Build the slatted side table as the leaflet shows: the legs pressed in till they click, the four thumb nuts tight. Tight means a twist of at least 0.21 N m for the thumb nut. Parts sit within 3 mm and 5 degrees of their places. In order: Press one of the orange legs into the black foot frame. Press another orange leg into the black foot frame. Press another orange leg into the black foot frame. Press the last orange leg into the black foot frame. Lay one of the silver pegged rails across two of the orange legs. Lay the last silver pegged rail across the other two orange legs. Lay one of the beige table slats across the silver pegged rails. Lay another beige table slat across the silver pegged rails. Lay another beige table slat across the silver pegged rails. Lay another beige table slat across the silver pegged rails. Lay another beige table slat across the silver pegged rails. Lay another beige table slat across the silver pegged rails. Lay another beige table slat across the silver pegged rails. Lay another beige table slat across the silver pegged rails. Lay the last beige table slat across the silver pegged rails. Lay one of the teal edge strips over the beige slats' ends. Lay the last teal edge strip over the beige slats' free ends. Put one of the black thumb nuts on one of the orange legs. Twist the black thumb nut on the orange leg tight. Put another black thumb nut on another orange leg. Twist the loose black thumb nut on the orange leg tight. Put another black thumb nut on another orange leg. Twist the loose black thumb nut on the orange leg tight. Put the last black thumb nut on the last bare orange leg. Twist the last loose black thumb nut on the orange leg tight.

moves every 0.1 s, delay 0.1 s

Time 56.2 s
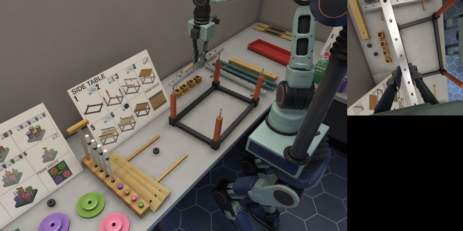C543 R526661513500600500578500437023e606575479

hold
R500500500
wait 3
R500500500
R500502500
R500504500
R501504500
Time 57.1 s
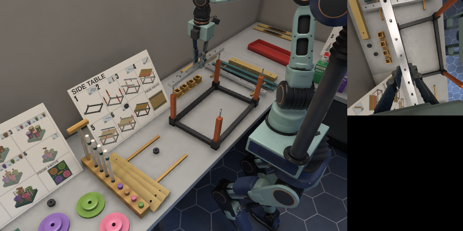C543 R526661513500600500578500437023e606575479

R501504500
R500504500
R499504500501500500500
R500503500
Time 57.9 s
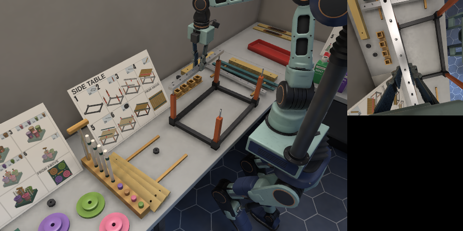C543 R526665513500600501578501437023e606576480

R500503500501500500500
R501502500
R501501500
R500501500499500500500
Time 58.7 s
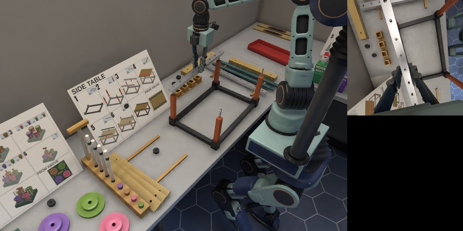C543 R526668513500600501578501437023e605576481

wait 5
R500500500
R500499500500500500500
R500498500
R500498499
hold
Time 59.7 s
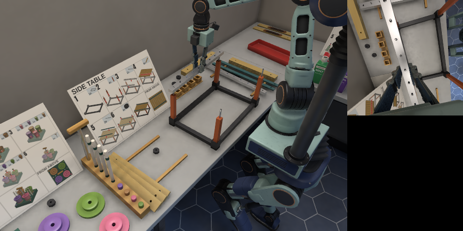C543 R526667513500600501578501437023e605576480

hold
R500500500
R500501500
R500502499499500500500
R500502499499500501500
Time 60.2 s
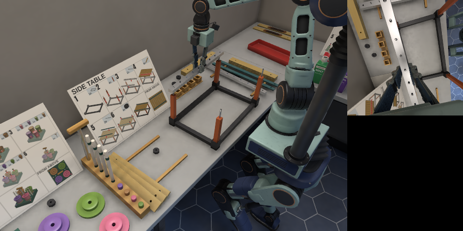C543 R526668513500600501577501437023e605576480

R500501500499500501500
hold
hold
hold
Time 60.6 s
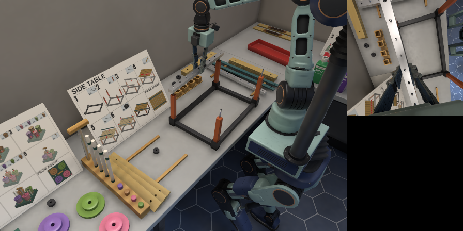C543 R526668513499600500577500437023e606576481

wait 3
R500503500
R500507500e501502506
R500509500
R500509500
R500508499
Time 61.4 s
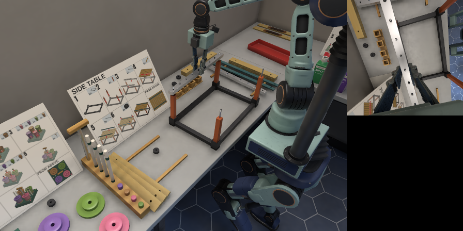C543 R526671513499600500577500437023e606577483

R500507500
R500506500
R500504500
R501502500
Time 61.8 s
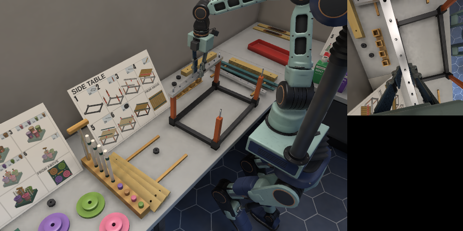C543 R526674513499600499577500437023e605577484

R501501500500500500500
hold
hold
R500500500
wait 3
R500500500500500500515
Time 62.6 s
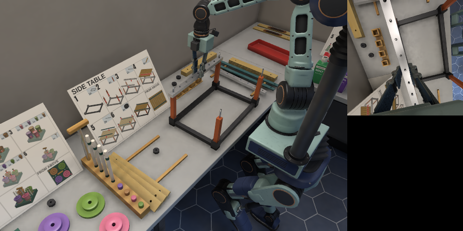C543 R526674513499600499577501437023e606577484

hold
hold
hold
hold
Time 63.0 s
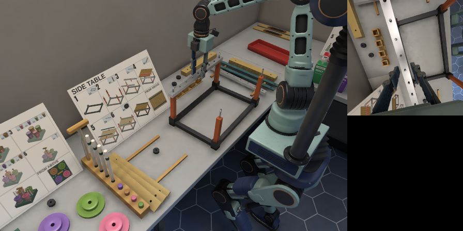C543 R526674513499600499577500437038e606577484

hold
R500497500
R500490500
R502481501500499500505
R505471504500497500500
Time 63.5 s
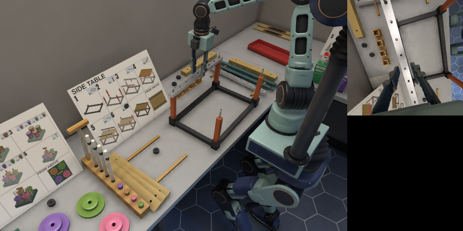C543 R526671513499600499578501437039e606577483

R509468508500493500500
R517476516500487499497e510498494
R525487524500482499500e513500500
R532495531499477500500e515500503
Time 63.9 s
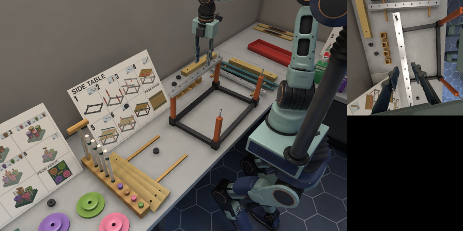C543 R534659520499600500588501452040e610575478

R536499533500473500500e517501507
R538500535500472499500
R538500535500472499500
R537500535500472499500
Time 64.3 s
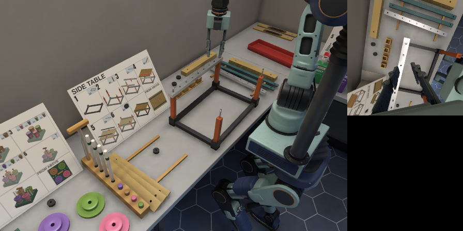C543 R547659533499600499599501486040e616575480

R538501536501471500500e525511519
R537501535501472500500e527513521
R537501535500473499500e526514521
R537503536500472499500e525516522
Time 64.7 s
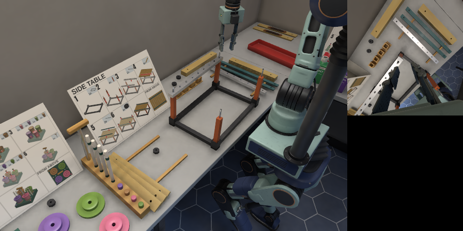C543 R564659548499600499596501529040e627580488

R535509534501473500500e524518521
R534516532501474500500e524519521
R529523527501478500500e520519519
R518532518501486499500e514516515
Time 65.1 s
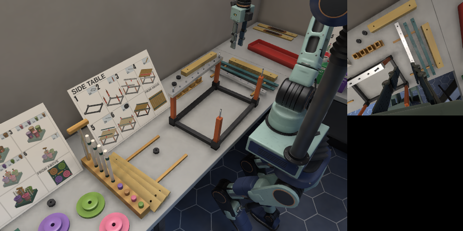C543 R580666564499600499575501566040e640590500

R509540509501493499500e510513513
R503546503e507512513
R501550500500499500500
R499551499
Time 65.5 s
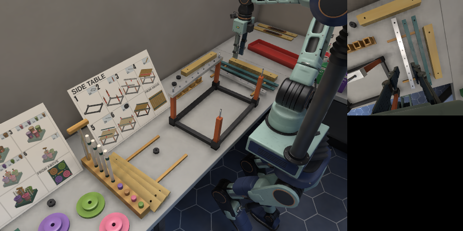C543 R583683567500600500571500571040e643594504

R499546500
R500540499e503513513
R500532499e504512510
R500521500
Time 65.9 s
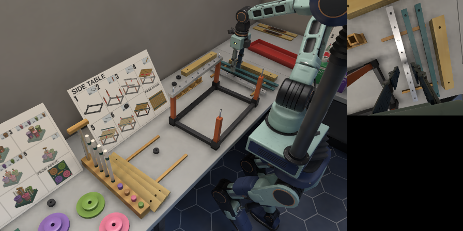C543 R583702567500600499571500571040e644600511

R499513500
R500508500
R500505500
R500502500
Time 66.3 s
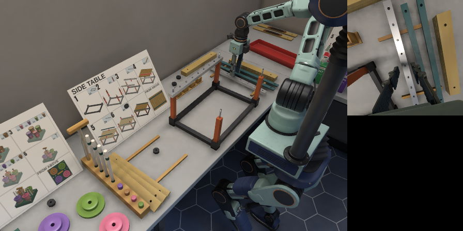C543 R583708567500600500571500571040e644603513

hold
hold
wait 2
R500506500
R500512500
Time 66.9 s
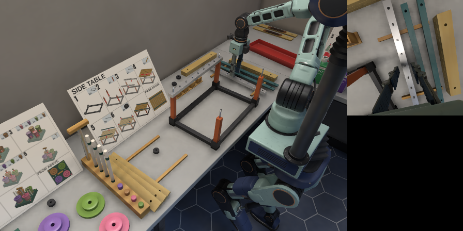C543 R583708567500600500571500571040e644603514

R500514500
R500513500
R500510500
R500506500
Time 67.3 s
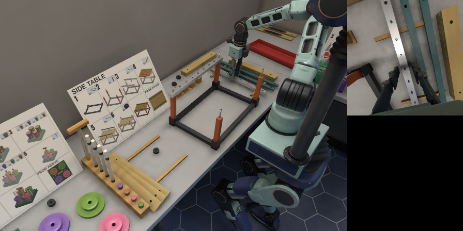C543 R583714567500600500571500571040e643605516

hold
hold
R500500500500500500460
hold
hold
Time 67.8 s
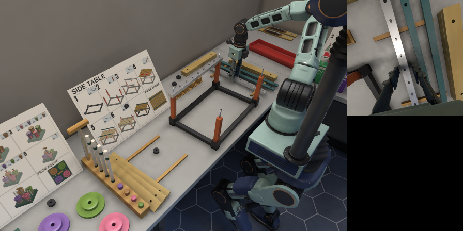C543 R583715567500600500571500571040e643606516

hold
hold
hold
hold
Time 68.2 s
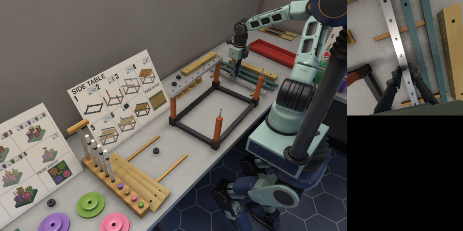C543 R583715567500600500571500571023e643606516

hold
R500491500e503498497
R500480500e504494493
R500468500e502488488
R500458500e500484484
